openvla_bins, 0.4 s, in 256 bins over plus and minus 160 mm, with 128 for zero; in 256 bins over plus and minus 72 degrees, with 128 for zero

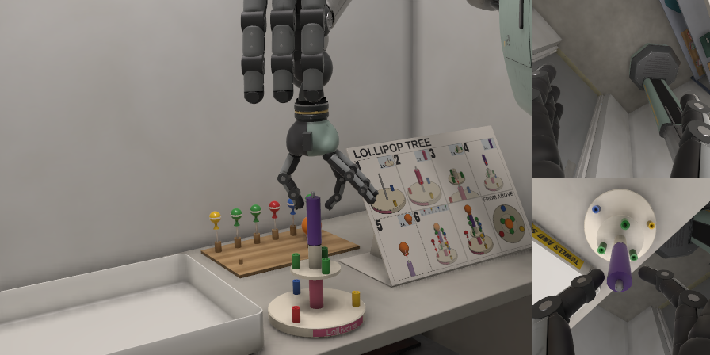R 86 41 1271, 5 97 23, 97 1 -23, 36, tips 0 -28 145, 23 102 129, 0 26 146, -23 102 129. L 24 -91 620, 5 97 23, 15 -24 96, 126, tips 0 76 145, 23 -74 147, 0 -74 147, -23 -74 147. Base. Camera 562, -4 -97 -23

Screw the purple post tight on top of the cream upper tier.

127 128 128 124 40 107 74 128 128 128 128 128 128 128 128 128 128 128 128 128 128 128 128 128 128 255 128 128 128 128 128 128 128 128 128 128 128 128 128 128 128
